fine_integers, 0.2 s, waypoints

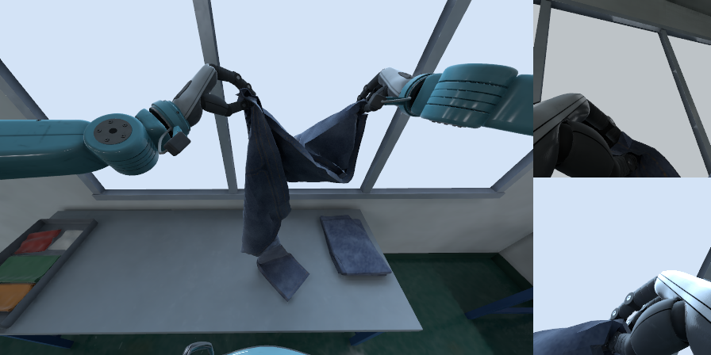R 549 -239 865, 64 15 -75, 76 -24 60, 0, tips 15 41 124, 24 53 125, 4 51 124. L 466 36 906, 49 -80 -36, -59 1 -81, 0, tips 15 -42 122, 19 -56 125, 4 -55 124. Base. Head 0 40. Camera 96 0 1015, 77 0 -64, 0 -100 0
54926,-23935,86509,20623,17097,9036,0,1502,4058,12351,2444,5297,12466,369,5149,12387,46570,3628,90642,-13177,22184,-17708,0,1528,-4224,12203,1914,-5617,12477,371,-5548,12425,0,0,0,-3,6984

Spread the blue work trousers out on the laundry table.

54597,-24108,85190,20583,17495,8961,0,1817,6570,11204,1982,3765,11695,464,4530,12026,46523,4312,92816,-14164,22416,-17844,0,1862,-6321,11223,1960,-3924,11748,447,-4879,12061,12,-2,0,4,6985
